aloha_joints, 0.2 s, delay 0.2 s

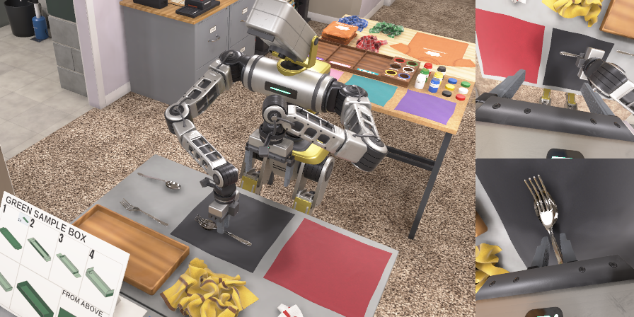R joints 73 9 -90 76 -106 84 -24, 461 5 851, 0 0 -100, -100 -2 0, 22. L joints 91 31 -66 94 93 -115 64, 447 133 1112, 0 0 -100, 0 -100 0, 110. Torso joints 431. Base. Camera 1433 566 1952, -71 -38 -59, -50 86 5
[1.596, 0.539, -1.151, 1.641, 1.627, -2.000, 1.119, 1.00, 1.272, 0.164, -1.565, 1.326, -1.848, 1.459, -0.415, 0.20, 0.431, 0.000, 0.000, 0.000]

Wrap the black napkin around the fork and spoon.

[1.612, 0.573, -1.357, 1.629, 1.620, -1.808, 1.066, 0.94, 1.330, 0.183, -1.530, 1.373, -1.803, 1.519, -0.427, 0.23, 0.431, 0.000, 0.000, 0.000]
